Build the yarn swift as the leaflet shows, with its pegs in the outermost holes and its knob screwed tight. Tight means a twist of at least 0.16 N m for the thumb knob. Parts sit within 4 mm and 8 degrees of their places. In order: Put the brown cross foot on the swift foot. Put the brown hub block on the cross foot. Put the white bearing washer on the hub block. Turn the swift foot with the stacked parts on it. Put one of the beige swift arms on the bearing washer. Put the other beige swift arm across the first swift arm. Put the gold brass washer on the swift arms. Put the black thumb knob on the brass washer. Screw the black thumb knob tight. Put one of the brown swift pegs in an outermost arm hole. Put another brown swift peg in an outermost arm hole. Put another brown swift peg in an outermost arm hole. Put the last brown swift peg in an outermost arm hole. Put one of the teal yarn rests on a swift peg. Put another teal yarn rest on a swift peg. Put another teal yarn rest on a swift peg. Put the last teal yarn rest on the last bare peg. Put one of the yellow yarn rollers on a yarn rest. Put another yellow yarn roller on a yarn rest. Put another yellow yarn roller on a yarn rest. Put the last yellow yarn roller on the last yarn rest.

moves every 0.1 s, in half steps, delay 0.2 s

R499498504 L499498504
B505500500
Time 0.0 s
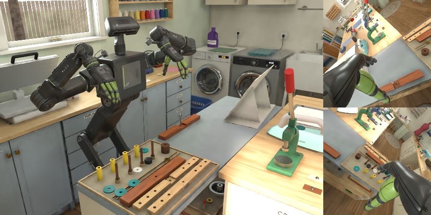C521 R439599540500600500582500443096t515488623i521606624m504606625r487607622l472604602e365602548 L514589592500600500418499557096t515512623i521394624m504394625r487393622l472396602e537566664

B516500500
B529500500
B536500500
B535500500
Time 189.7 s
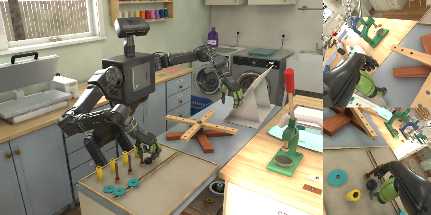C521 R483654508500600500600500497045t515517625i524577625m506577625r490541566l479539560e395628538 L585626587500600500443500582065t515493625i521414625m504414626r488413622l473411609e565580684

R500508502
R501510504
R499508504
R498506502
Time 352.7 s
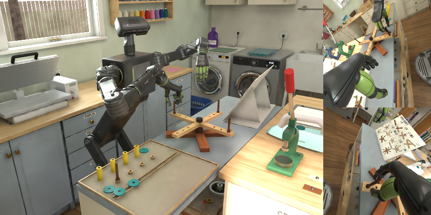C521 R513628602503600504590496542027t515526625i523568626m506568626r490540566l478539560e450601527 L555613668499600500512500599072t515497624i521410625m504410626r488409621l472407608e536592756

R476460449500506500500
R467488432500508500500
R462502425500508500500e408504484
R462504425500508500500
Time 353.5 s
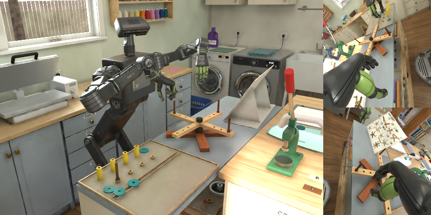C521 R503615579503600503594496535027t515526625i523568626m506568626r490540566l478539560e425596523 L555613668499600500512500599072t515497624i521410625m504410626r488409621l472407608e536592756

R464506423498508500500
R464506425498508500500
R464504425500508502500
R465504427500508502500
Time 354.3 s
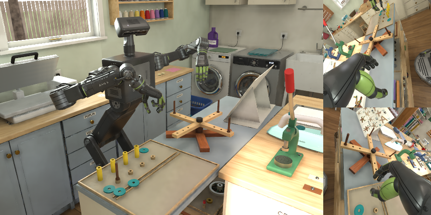C521 R487618545502600502597497523027t515526625i523568626m506568626r490540566l478539560e393595530 L555613668499600500512500599072t515497624i521410625m504410626r488409621l472407608e536592756

R464506425500508500500
R464508425498508500500
R465506427498508502500
R467506428498508502500
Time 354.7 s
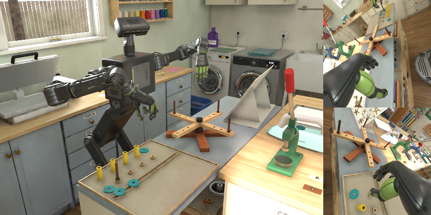C521 R480620529502600502598498518027t515526625i523568626m506568626r490540566l478539560e385592534 L554613668499600500512500599072t515497624i521410625m504410626r488409621l472407608e536592756

R469504428498508502500
R467504428498508500500
R466506426498508500500
R464508425500508502500
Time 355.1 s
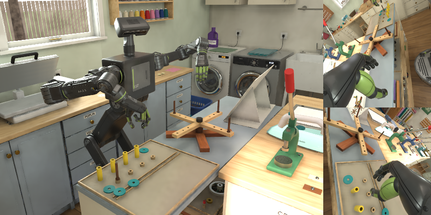C521 R472622512501600501599499511027t515526625i523568626m506568626r490540566l478539560e382592536 L554613668500600501512500599072t515497624i521410625m504410626r488409621l472407608e536592756

R466508426500508502500
R467506428498508500500
R466506426498508500500
R466506426498508502500
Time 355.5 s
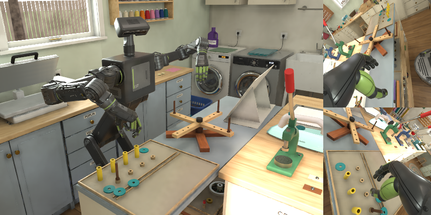C521 R464624496501600502600499505027t515526625i523568626m506568626r490540566l478539560e383592535 L554613668500600501512500599072t515497624i521410625m504410626r488409621l472407608e536592756

R469514432498508502500
R475526439498508500500
R484550462
R496572484
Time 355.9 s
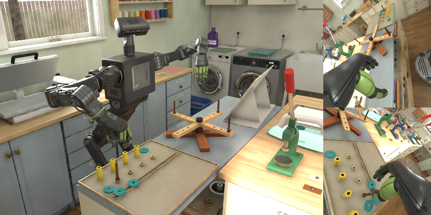C521 R457626479500600501600500499027t515526625i523568626m506568626r490540566l478539560e388594532 L554613668500600501512500599072t515497624i521410625m504410626r488409621l472407608e536592756

R499576496
R498570502
R500556502
R500542502
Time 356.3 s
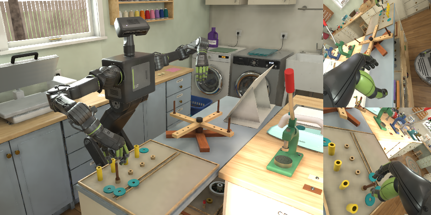C521 R455640474500600501600500498027t515526625i523568626m506568626r490540566l478539560e389596532 L554613668500600501512499599072t515497624i521410625m504410626r488409621l472407608e536592756

R501528504
R501516504
R500506502
hold
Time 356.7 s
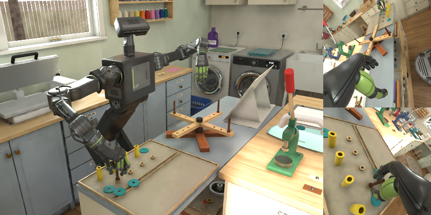C521 R455651474500600501600500498027t515526625i523568626m506568626r490540566l478539560e389597532 L554613668500600501512499599072t515497624i521410625m504410626r488409621l472407608e536592756

hold
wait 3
R503496504
R503496506
hold
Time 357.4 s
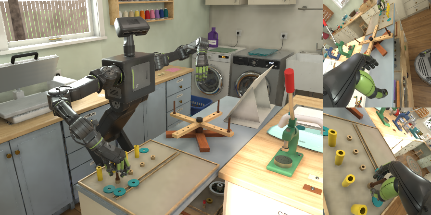C521 R455652474500600500600500497027t515526625i523568626m506568626r490540566l478539560e389598532 L554613668500600501512499599072t515497624i521410625m504410626r488409621l472407608e536592756

hold
hold
R498498498t500505500i500494500m500494500
R495498497
Rt500505500i500494500m500494500
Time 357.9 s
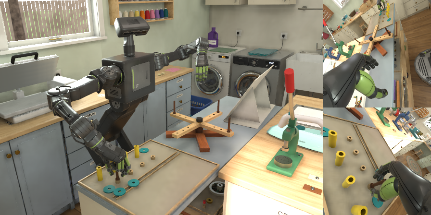C521 R455652474500600500600500497027t515526625i523568626m506568626r490540566l478539560e388597532 L554613668500600501512499599072t515497624i521410625m504410626r488409621l472407608e536592756

Rt500505500i500494500m500494500
Rt500505500i500494500m500494500
Rt500505500i500494500m500494500
Rt500505500i500494500m500494500
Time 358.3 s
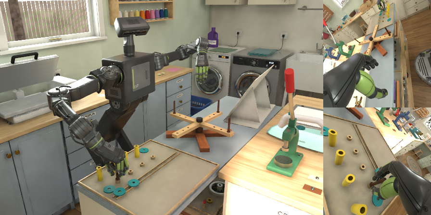C521 R455652474500600500600500497013t515532625i523561626m506560626r490540566l478539560e389597532 L554613668500600501512499599072t515497624i521410625m504410626r488409621l472407608e536592756

Rt500505500i500494500m500494500
Rt500502499i500498499m500499499
Rt500505498i499497498m500499498r500500498l501500498
Ri499498498r500500497
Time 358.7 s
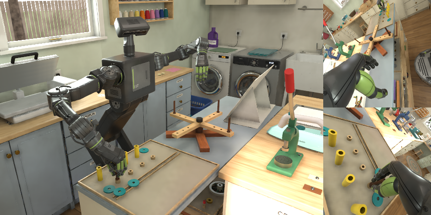C521 R455652474500600500600500497003t515536625i524554627m506554626r490540566l478539560e389597532 L554613668500600501512499599072t515497624i521410625m504410626r488409621l472407608e536592756

Rt501506498i500501499l501500497
Rt502505498i500501499m500498499r500500497
hold
R500496502i500501499r500501498l500501498
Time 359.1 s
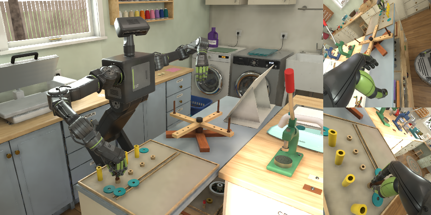C521 R455652474500600500600500497001t514536625i523551626m506554625r490540563l479539558e389597532 L554613668500600501512499599072t515497624i521410625m504410626r488409621l472407608e536592756

R500494502
R498492502
R498488500
R500484500
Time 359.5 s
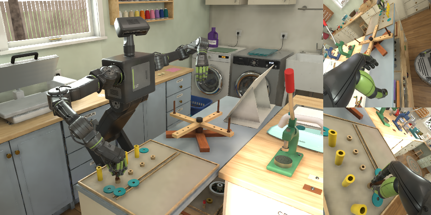C521 R455652474500600500600500497002t515535624i523551626m507553625r490541561l479540555e389597532 L554613668500600501512499599072t515497624i521410625m504410626r488409621l472407608e536592756

R500482502
R500480502
R500478502
R500480502
